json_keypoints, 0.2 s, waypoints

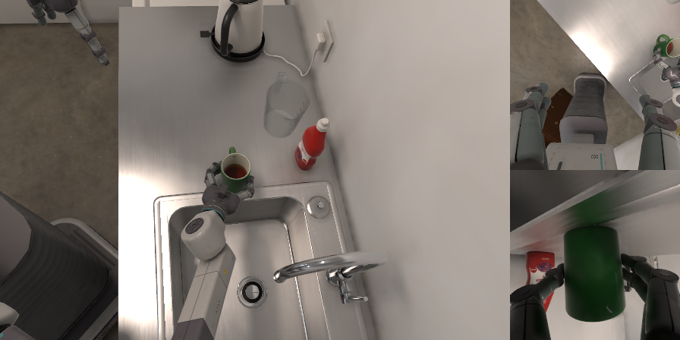R 581 -395 53, 85 26 -46, -30 96 0, 70, tips 0 -46 145, 12 40 146, -12 41 146. L 487 -56 390, 0 0 -100, 0 -100 0, 126, tips 0 75 145, 12 -74 147, -12 -74 147. Camera 258 -578 945, 38 15 -91, 59 -80 12
{"right": {"points": [478.6, -426.2, 108.1, 593.9, -437.6, 53.4, 567.3, -351.8, 53.2], "thumb": [0.0, -46.0, 145.3], "index": [11.5, 40.4, 146.2], "middle": [-11.5, 41.5, 146.4]}, "left": {"points": [487.1, -56.8, 509.6, 487.3, -129.4, 389.3, 487.3, 16.7, 389.8], "thumb": [0.0, 75.2, 145.4], "index": [11.5, -74.1, 146.5], "middle": [-11.5, -74.1, 146.5]}}

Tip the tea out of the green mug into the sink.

{"right": {"points": [477.7, -427.0, 109.1, 590.8, -431.5, 54.4, 568.6, -359.7, 54.2], "thumb": [0.0, -18.0, 140.5], "index": [11.5, 17.3, 142.2], "middle": [-11.5, 18.4, 142.4]}, "left": {"points": [487.2, -56.9, 509.5, 487.3, -129.5, 389.3, 487.3, 16.6, 389.8]}}
